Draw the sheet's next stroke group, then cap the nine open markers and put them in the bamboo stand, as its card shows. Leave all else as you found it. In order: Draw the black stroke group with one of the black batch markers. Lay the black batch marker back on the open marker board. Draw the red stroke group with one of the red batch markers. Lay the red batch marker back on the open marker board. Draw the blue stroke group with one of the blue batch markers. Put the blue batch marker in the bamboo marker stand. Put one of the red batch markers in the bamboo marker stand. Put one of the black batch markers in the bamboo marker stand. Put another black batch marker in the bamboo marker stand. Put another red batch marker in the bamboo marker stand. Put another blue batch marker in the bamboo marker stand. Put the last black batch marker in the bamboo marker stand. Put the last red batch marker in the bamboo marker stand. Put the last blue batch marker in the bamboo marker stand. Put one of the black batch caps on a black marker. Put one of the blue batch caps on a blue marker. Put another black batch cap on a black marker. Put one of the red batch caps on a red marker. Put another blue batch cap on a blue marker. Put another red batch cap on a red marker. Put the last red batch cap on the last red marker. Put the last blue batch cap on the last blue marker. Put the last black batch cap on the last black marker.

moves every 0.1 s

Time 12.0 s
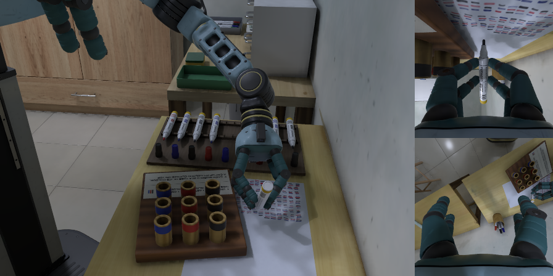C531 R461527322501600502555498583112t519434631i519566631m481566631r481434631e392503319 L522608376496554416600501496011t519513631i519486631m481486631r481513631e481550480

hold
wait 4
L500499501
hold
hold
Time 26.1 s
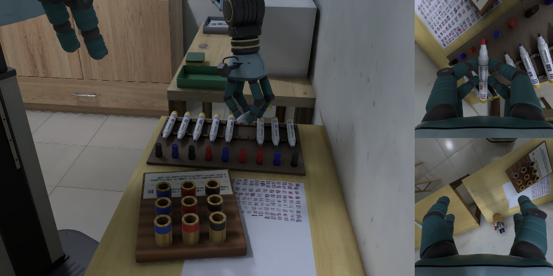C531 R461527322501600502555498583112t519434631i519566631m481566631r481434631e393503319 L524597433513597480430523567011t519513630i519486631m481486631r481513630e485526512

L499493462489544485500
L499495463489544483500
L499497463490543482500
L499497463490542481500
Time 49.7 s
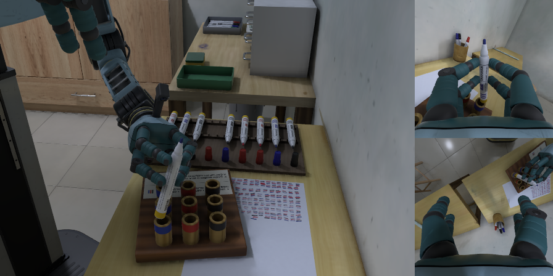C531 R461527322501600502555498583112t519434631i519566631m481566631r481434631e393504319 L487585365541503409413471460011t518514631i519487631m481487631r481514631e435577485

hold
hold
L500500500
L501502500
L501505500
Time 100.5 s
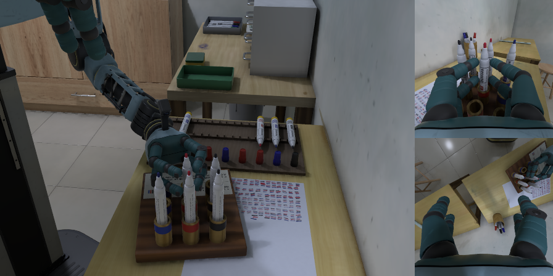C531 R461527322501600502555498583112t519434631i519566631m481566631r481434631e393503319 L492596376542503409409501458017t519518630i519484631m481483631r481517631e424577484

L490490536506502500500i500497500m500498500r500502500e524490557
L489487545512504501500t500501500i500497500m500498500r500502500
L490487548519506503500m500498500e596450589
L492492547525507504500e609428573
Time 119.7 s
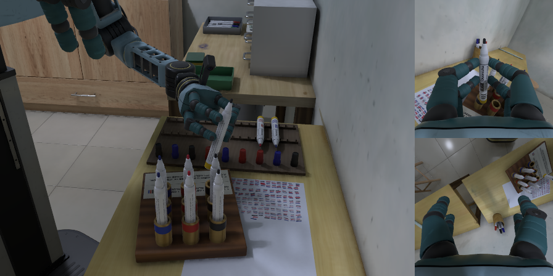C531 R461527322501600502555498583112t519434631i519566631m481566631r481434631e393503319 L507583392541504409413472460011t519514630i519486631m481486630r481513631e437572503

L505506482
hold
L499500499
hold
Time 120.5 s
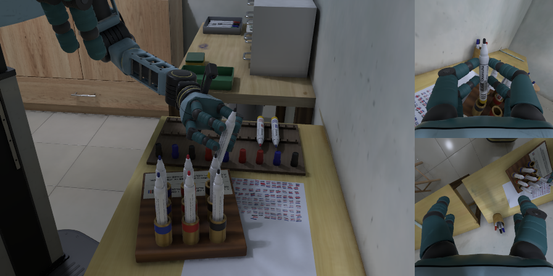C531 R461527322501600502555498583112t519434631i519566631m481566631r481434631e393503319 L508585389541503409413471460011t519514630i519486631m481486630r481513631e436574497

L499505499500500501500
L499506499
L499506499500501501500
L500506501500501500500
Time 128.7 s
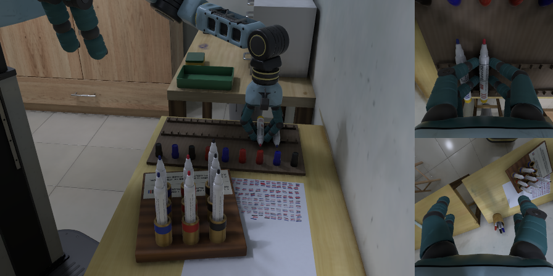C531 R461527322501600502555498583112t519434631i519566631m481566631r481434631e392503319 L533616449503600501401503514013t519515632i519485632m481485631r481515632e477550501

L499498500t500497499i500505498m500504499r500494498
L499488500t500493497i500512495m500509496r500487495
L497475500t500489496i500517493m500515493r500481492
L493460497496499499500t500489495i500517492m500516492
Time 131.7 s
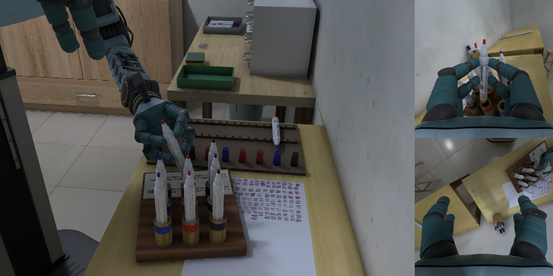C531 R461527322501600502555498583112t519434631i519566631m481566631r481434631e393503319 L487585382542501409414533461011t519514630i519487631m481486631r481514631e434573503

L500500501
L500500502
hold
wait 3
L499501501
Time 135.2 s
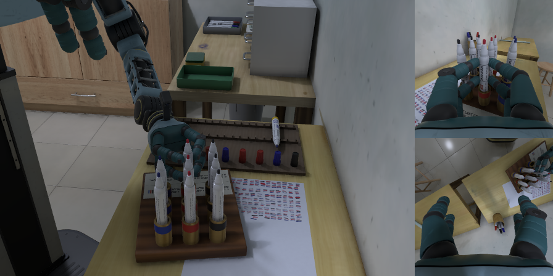C531 R461527322501600502555498583112t519434631i519566631m481566631r481434631e393503319 L492597385542503409409502458011t519514631i519487631m481487630r481514631e445570503

L500502501
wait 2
L499499501t500494498i500510496m500510496r500489496
L499498500t500499500i500502500m500502500r500498500
Lt500502500i500498500m500498500r500502500
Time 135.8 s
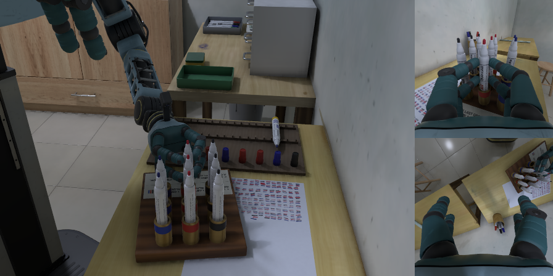C531 R461527322501600502555498583112t519434631i519566631m481566631r481434631e393503319 L492597385542503409409502458013t519515631i519486631m481486631r481515632e445570503

L498498502t500504500i500496500m500496500r500504500
L495496510
L494493520501500500500
L498489533507502501500t500501500i500498500m500498500r500502500
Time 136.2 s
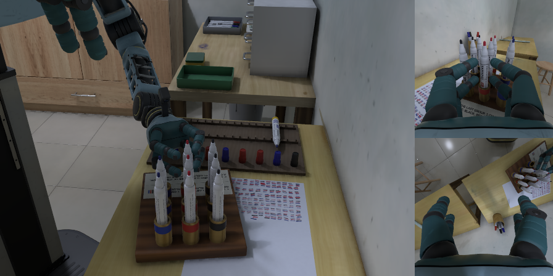C531 R461527322501600502555498583112t519434631i519566631m481566631r481434631e393503319 L491596389542504409409502458019t519518631i519482631m481483630r481518632e444570506

L506488541514504502500t500501500i500498500
L517489541521506503500t500501500m500498500
L527492538526507504500
L533493535530508504500
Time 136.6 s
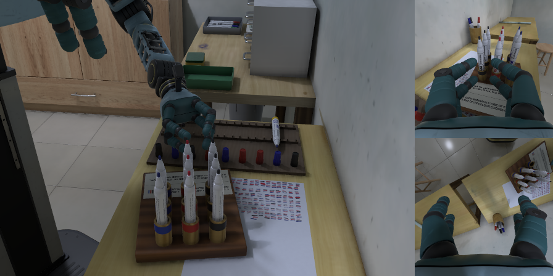C531 R461527322501600502555498583112t519434631i519566631m481566631r481434631e393503319 L497593403535528410406508466022t519519631i519481631m481481631r481519632e447561519

L534494535531508504500
L535495536532508504500
L535496537532508504500
L536497537532508504500
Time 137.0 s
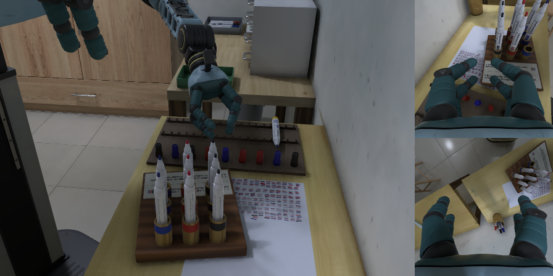C531 R461527322501600502555498583112t519434631i519566631m481566631r481434631e393503319 L508593415525560424403514479022t519519631i519481631m481480631r481519632e462546525

L536499537532508504500
L536501537532508505500
L537503538532508505500
L539504537532509505500
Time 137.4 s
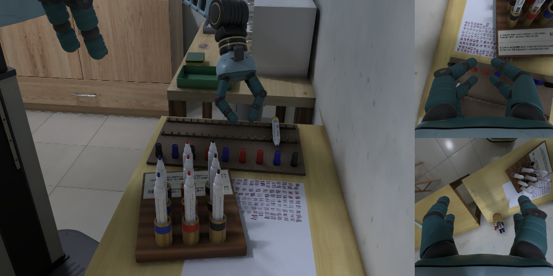C531 R461527322501600502555498583112t519434631i519566631m481566631r481434631e392503319 L521594428515585449401514494022t519519631i519481631m481480631r481519632e472538522

L541505536532509504500
L541509535532509504500
L540513534532508504500
L536522533529507504500
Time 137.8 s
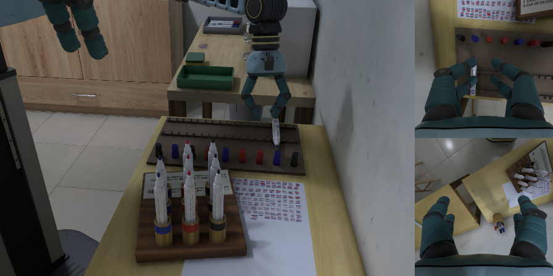C531 R461527322501600502555498583112t519434631i519566631m481566631r481434631e392503319 L535598441506598481401508508022t519519631i519481631m481480631r481519632e479540511

L531529529526506503500
L520532520518504502500
L510529510511503500500
L503519503
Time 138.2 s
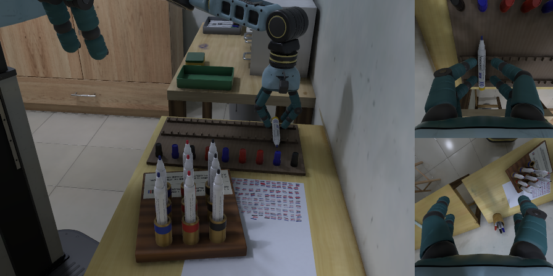C531 R461527322501600502555498583112t519434631i519566631m481566631r481434631e392503319 L542608448502600500401502514022t519519631i519481631m481480631r481519632e484542499

hold
L499503499
hold
hold
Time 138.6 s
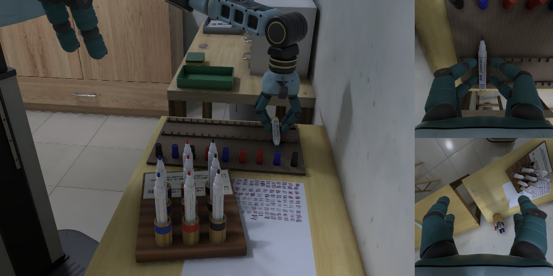C531 R461527322501600502555498583112t519434631i519566631m481566631r481434631e392503319 L542610448503600501401503514022t519519631i519481631m481480631r481519632e484542498

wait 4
L498499499
hold
hold
hold
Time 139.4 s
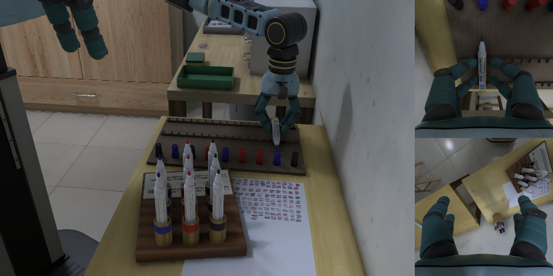C531 R461527322501600502555498583112t519434631i519566631m481566631r481434631e392503319 L542610448503600501401503514022t519519631i519481631m481480631r481519632e484543498

L501506501
L503513501
L504518501
L503517500
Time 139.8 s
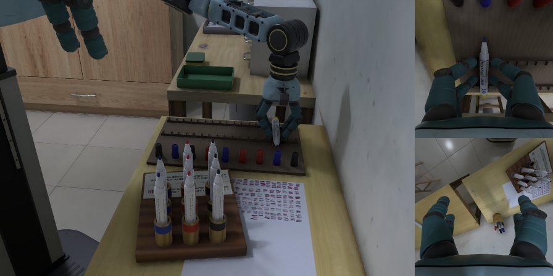C531 R461527322501600502555498583112t519434631i519566631m481566631r481434631e392503319 L543614448503600501401503514022t519519631i519481631m481480631r481519632e484544496

L501512500
hold
L499501500
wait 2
Lt500495500i500505500m500504500r500494499
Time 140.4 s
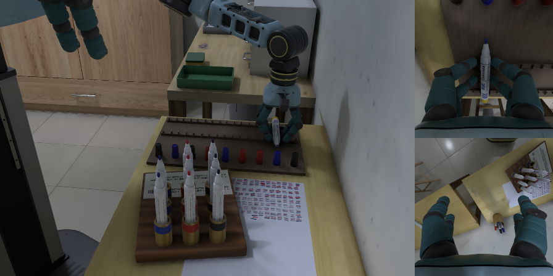C531 R461527322501600502555498583112t519434631i519566631m481566631r481434631e392503319 L543616448503600501401503514022t519519631i519481631m481480631r481519632e483544494

L498500501
Lt500498500i500505500r500494500
Lt500502500i500505500m500504501r500500499
Lt500502500i500505500r500501500
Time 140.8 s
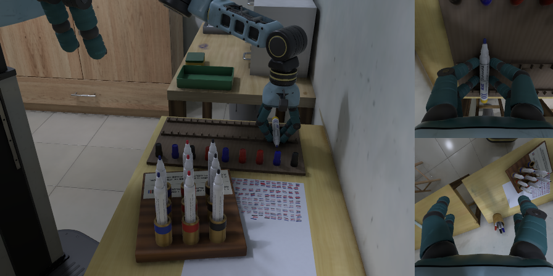C531 R461527322501600502555498583112t519434631i519566631m481566631r481434631e392503319 L543616448503600501401503514015t519517631i519486631m481484631r481516632e483545494

L500498500i500501500m500504501
L499490500m500505500
L497479500m500506500
L494464498498500499500t500498500i500504499m500504499r500496499
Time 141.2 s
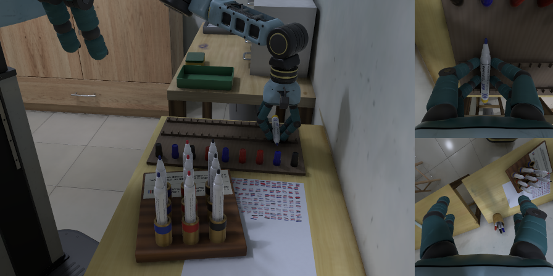C531 R461527322501600502555498583112t519434631i519566631m481566631r481434631e392503319 L543614448503600501401503514016t519518631i519487631m481488632r481518632e483544495

L488454494494499498500t500494498i500510496m500509496r500489496e500486524
L477454485486498496500t500490496i500516493m500515492r500483493e494487536
L466459477478498494500t500489496i500516493m500517492r500482493
L458467471473497493500m500516492
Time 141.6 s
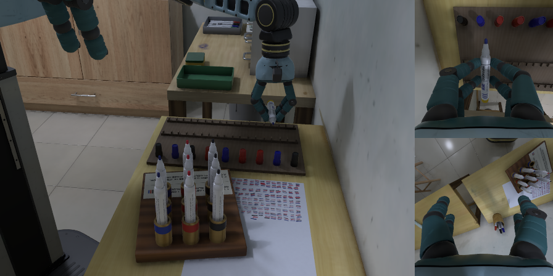C531 R461527322501600502555498583112t519434631i519566631m481566631r481434631e392503319 L537600443509599489401510512011t519516630i519489631m481489631r481517631e482540507

L454472468471497492500m500516492
L453477467470497492500
L451480468469497492500
L450483467469498492500
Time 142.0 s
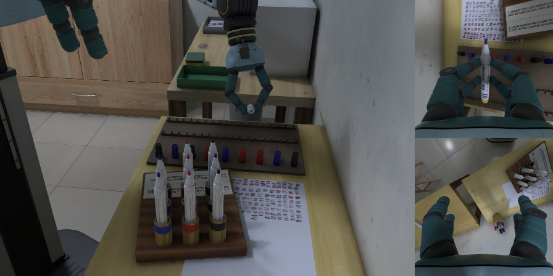C531 R461527322501600502555498583112t519434631i519566631m481566631r481434631e392503319 L523591432520588458403523502011t519516630i519489631m481489631r481516631e474535522

L449484465469498492500
L447484463469498492500
L446485462468498492500
L445485462468498492500
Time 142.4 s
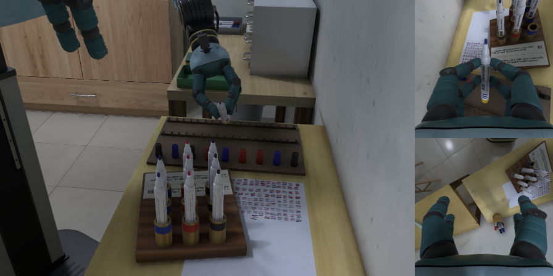C531 R461527322501600502555498583112t519434631i519566631m481566631r481434631e393503319 L507586419530567432406532490011t519516630i519489631m481489631r481516631e467534529

L445487462468498492500
L446490462468498492500
L446494461469497491500
L447497458469496491500
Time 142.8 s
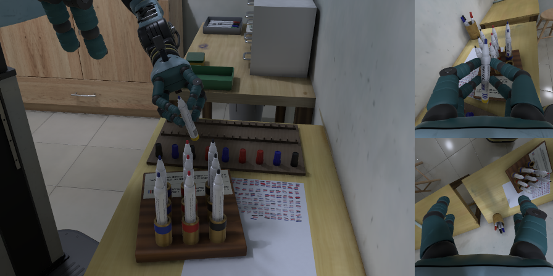C531 R461527322501600502555498583112t519434631i519566631m481566631r481434631e393503319 L489582406536535414409534476011t519516630i519489631m481489631r481517631e448554526

L449500454471496491500
L461504451476497493500
L475509452482498495500
L489510459489499497500
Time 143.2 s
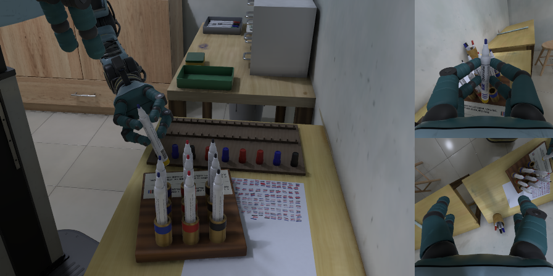C531 R461527322501600502555498583112t519434631i519566631m481566631r481434631e393503319 L476582390542506409414533462011t519516630i519489631m481489631r481517631e423570510

L498509469
L501505482
L501502492
hold
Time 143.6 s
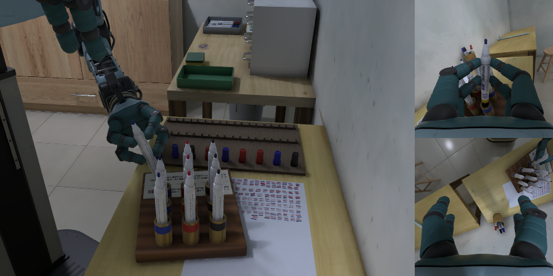C531 R461527322501600502555498583112t519434631i519566631m481566631r481434631e393503319 L475584381543501409414532460011t519516630i519489631m481489631r481517631e422574501

hold
hold
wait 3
L500500502
hold
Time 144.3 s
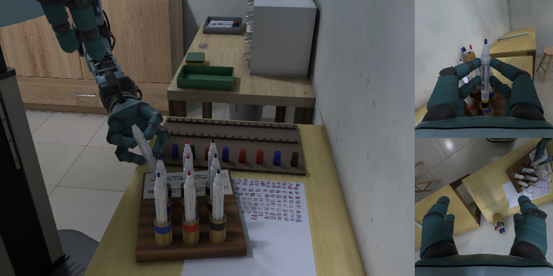C531 R461527322501600502555498583112t519434631i519566631m481566631r481434631e393503319 L475584381542501409414532460011t519516630i519489631m481489631r481517631e422574501

hold
hold
L500500501
L501502502500500499500
L501504502501500499500
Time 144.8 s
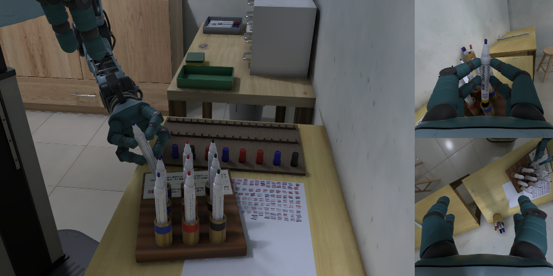C531 R461527322501600502555498583112t519434631i519566631m481566631r481434631e393503319 L476585381542501409414532460011t519516630i519489631m481489631r481517631e423574501

L501505502
L500505502
L499505501500500501500
L500504502498500504500
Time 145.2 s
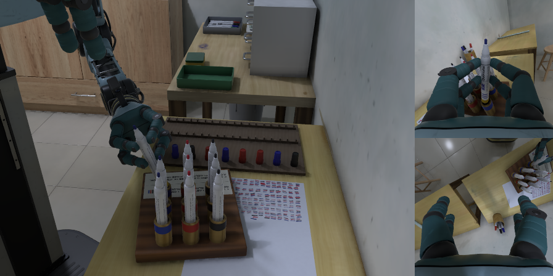C531 R461527322501600502555498583112t519434631i519566631m481566631r481434631e393503319 L476587382542502409414533461011t519516630i519489631m481489631r481517631e423574501

L502502502497500507500
L504501503496500509500m500515493
L506501503496500509500
L506502503496500509500
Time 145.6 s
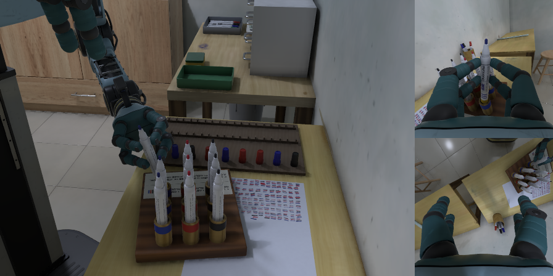C531 R461527322501600502555498583112t519434631i519566631m481566631r481434631e393503319 L477587382542502409412524459011t519516630i519489631m481489631r481516631e424574502

L506502503497500509500
L505502503497500508500
L505503503497500508500
L505503503496500507500
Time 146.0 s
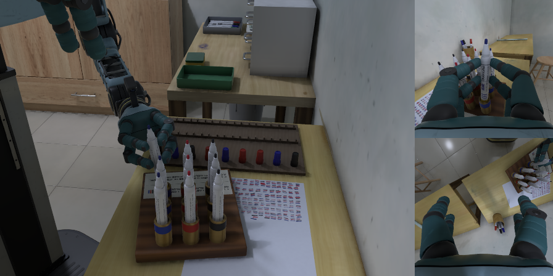C531 R461527322501600502555498583112t519434631i519566631m481566631r481434631e393503319 L479589383542503409410514459011t519516630i519489631m481489631r481516631e426573502

L505504503497500506500
L503505503498500505500
L502507502498500504500i500516492
L501507502498500503500
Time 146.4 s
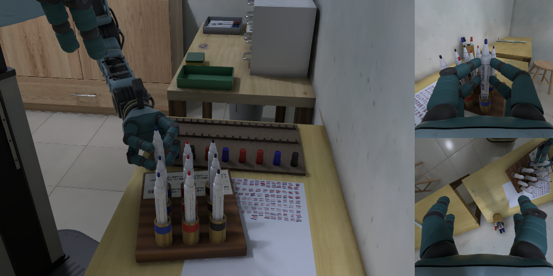C531 R461527322501600502555498583112t519434631i519566631m481566631r481434631e393503319 L481590384542503409409506459011t519516630i519489631m481489631r481516631e428573503

L501507502498499503500
L501506502499499503500
L501507501
L500506500
